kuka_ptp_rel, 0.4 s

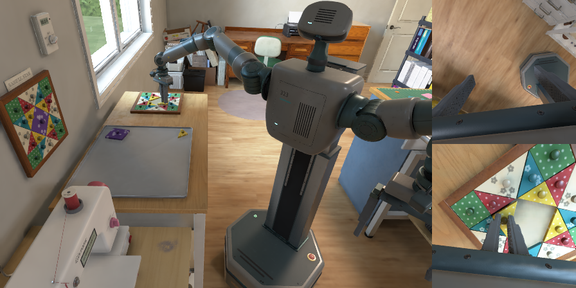R joints 64 117 -99 73 -68 64 -55, 94 -891 885, -1 0 -100, 10 -100 0, 14. L joints -14 119 20 120 117 -80 36, 440 433 1119, 0 0 -100, 0 -100 0, 128. Torso joints 701. Base. Camera 954 390 1594, -60 -57 -56, -71 70 5

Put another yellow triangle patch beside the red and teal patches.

R: PTP_REL {A1 0.06, A2 -0.08, A3 -0.90, A4 0.63, A5 0.03, A6 -0.92, A7 -0.08}
R: GRIP(29.5)
